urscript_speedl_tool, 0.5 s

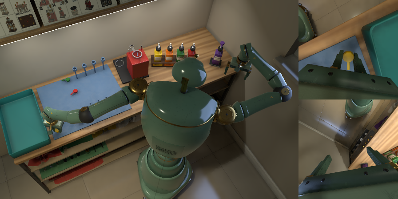R 575 1265 1032, 0 100 0, -95 0 32, 110. L -537 1608 808, 0 100 -1, -98 0 18, 30. Base. Camera 2451, 3 83 55, 100 -4 0

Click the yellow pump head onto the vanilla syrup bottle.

speedl(in_tool([0.000, 0.000, 0.000, 0.00, 0.00, 0.00]), a=5) # right
rq_move(0) # right
speedl(in_tool([-0.178, -0.085, -0.121, -0.01, 0.00, 0.51]), a=5) # left
rq_move(255) # left
set_base([0.000, 0.000, 0.000])
